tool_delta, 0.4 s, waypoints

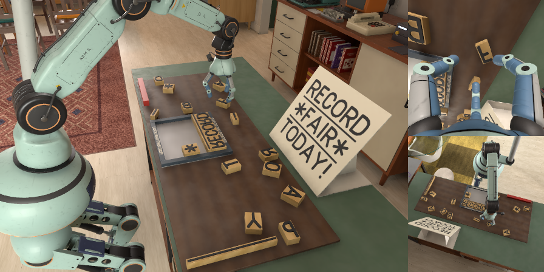R 70 559 1019, 0 100 -1, 100 0 3, 71, tips 0 -44 147, 38 22 146, -38 21 147. Base. Camera 1435, 0 60 80, 100 0 0

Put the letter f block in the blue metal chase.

R543520515500501513501t500500500i500500500m500500500 B500500500
